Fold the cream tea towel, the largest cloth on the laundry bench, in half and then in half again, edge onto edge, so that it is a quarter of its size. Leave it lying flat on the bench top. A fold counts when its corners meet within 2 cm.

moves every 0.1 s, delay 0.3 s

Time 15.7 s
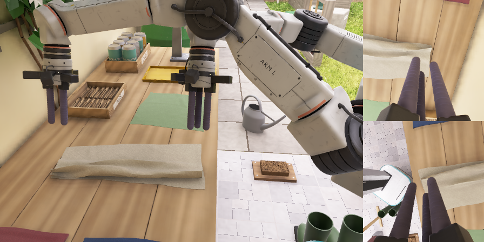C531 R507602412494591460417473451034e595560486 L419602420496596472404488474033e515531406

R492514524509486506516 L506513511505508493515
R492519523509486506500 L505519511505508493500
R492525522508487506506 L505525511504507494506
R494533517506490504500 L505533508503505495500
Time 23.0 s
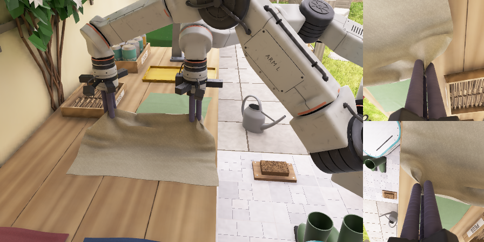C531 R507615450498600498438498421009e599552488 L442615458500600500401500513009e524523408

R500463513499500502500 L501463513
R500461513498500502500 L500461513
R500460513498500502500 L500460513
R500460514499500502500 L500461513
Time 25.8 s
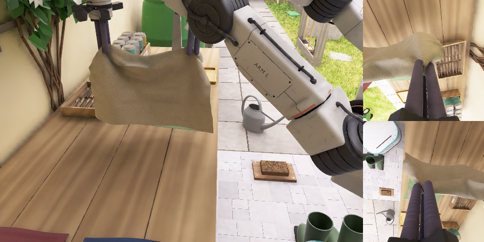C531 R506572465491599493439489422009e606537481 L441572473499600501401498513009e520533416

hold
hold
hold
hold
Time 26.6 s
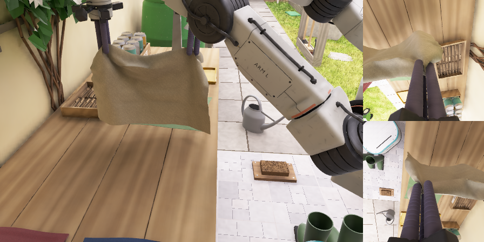C531 R506572465491599493439489422009e606537481 L441572473499600501401498513009e520533416

hold
hold
hold
hold
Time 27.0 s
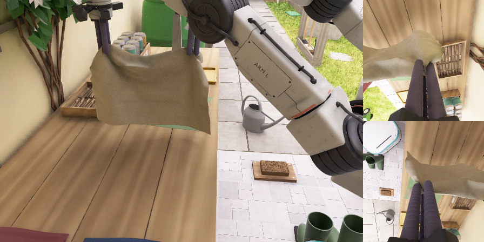C531 R506572465491599493439489422009e606537481 L441572473499600501401498513009e520533416

hold
hold
hold
hold
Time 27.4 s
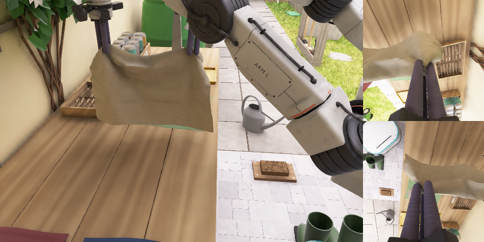C531 R506572465491599493439489422009e606537481 L441572473499600501401498513009e520533416

hold
hold
hold
hold
hold
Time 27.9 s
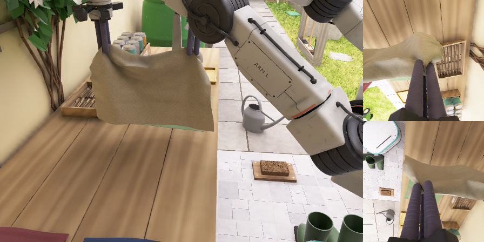C531 R506572465491599493439489422009e606537481 L441572473499600501401498513009e520533416

hold
hold
hold
R501505489499500501500 L502505489
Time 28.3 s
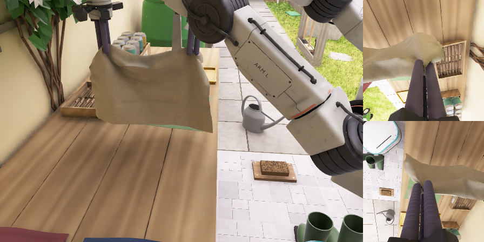C531 R506572465491599493439489422009e606537481 L441572473499600501401498513009e520533416

R501512479499500502500 L501512479499500499500
R501514475499500502500 L500514474
R500515477 L500514475
R500517478 L500515477
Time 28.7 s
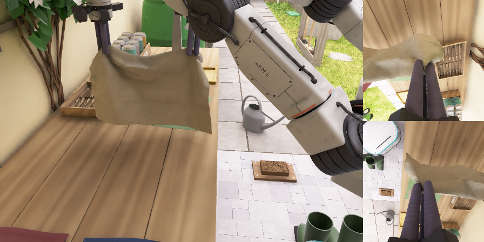C531 R505574462490599492439487422009e606537483 L441574470499600501401499513009e521529412

R500518478 L500517478
R500519477 L500520477
R500522475e492508496 L499522475
R499524473 L499523474
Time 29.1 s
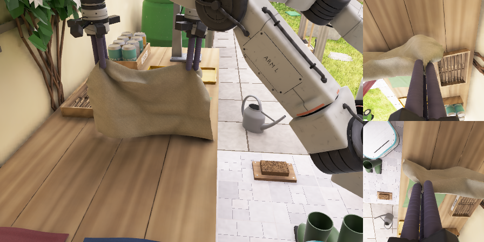C531 R504581452489599492439486422009e604540483 L440581460500600500401500513009e524522405

R499526473 L499525472e498497491
R499528472 L499527471e497499492
R499528471499500501500 L499528471
R499528471498500503500 L498528471
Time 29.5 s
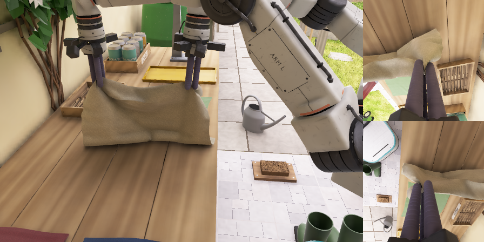C531 R503592440489599491439486422009e601544482 L439592448500600500401500513009e525518399

R499528472497500505500 L498527472
R499526474495500505500 L499526474
R498525476495500506500 L499525476
R498523478495500507500 L499523478
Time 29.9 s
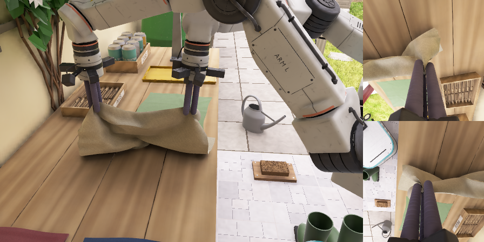C531 R502605428486599490439484422009e597551481 L437606435500600500401500513009e524517393

R499520480495500506500 L499520481
R501511488 L500511488
R502503496499500501500
R502499500
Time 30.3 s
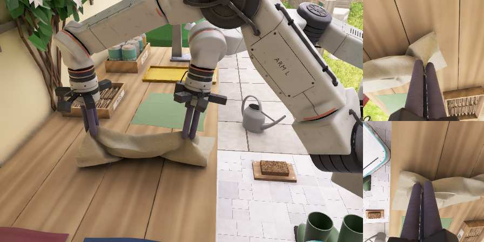C531 R500617417478596483441473424009e595559485 L436617425500600500401500513009e521518388

hold
hold
hold
L501498500
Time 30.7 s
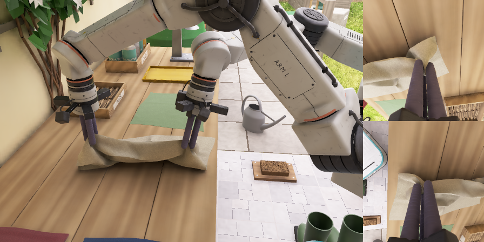C531 R501619415476595481442471424009e595560486 L436619423499600500401499513009e521518388

R501498500 L500498500
L500498500
hold
hold
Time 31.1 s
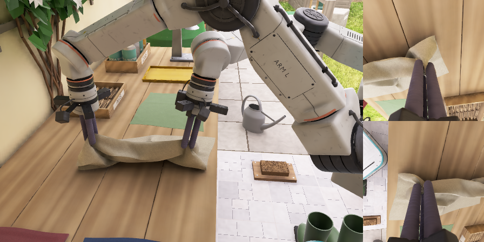C531 R500619415476595481442471424009e595559485 L435619423500600500401500513009e521519388

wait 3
R503488509502499498500 L503487508500499500500
R505476520505498495500 L504475517500498500500
R507471524504498495500 L505470520500498500500
R507473524503499497500 L505472520
